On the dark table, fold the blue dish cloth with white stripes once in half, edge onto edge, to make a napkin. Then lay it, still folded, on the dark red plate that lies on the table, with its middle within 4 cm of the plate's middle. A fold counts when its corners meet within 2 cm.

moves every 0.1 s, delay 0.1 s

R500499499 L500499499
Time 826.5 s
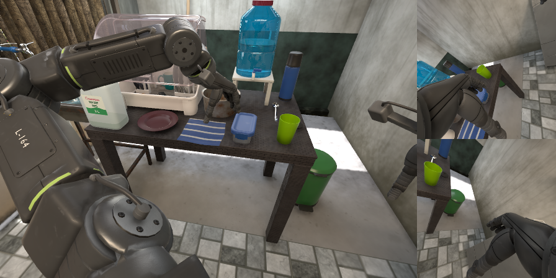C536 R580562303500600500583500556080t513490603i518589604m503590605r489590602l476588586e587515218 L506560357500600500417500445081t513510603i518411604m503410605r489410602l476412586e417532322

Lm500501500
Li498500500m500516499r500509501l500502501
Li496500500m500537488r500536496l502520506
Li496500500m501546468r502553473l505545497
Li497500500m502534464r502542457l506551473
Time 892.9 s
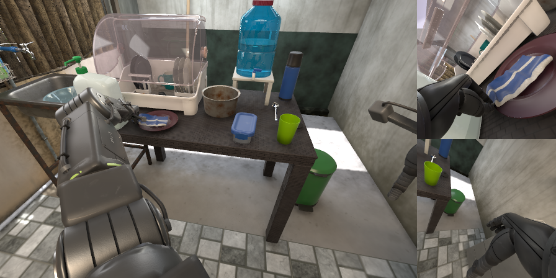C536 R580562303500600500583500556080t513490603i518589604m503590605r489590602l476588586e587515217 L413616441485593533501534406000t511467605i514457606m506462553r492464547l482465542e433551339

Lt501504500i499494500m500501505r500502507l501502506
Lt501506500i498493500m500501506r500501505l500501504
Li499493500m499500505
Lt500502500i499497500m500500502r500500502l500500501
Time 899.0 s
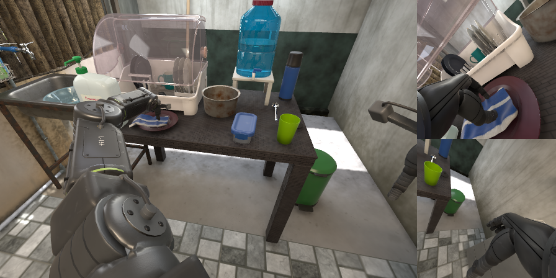C536 R580562303500600500583500556080t513490603i518589604m503590605r489590602l476588586e587515217 L440612446498597524510524404016t513480604i513441605m505463563r492466555l482467550e435558340

hold
hold
L509507500498500500500
L516516500497500500500
L518522500497500500500
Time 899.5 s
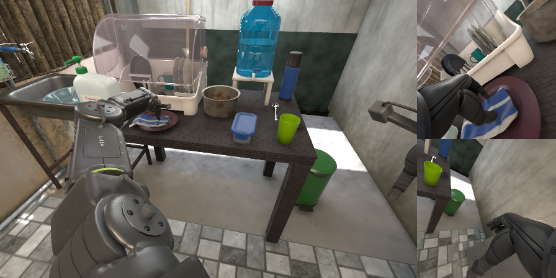C536 R580562303500600500583500556080t513490603i518589604m503590605r489590602l476588586e587515217 L440612446498597524510524403016t513480604i513441605m505463563r492466555l482467550e435558340

L513521499
L508513497499500500500
L506505494
L507499492
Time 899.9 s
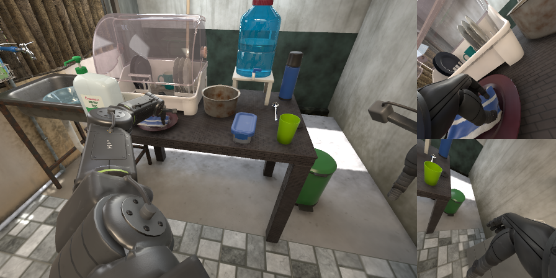C536 R580562303500600500583500556080t513490603i518589604m503590605r489590602l476588586e587515217 L445619446498598521510521403016t513480604i513441605m505463563r492466555l482467550e439563342

L507495492
L507493492
L508492492
L508493491t500501501
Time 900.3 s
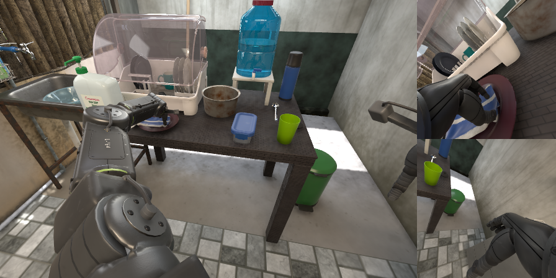C536 R580562303500600500583500556080t513490603i518589604m503590605r489590602l476588586e587515217 L447619445498598521510521403015t513480604i513441605m505463563r492466555l482467550e437561341

L508494491
L508495492
L506494493
L505489495
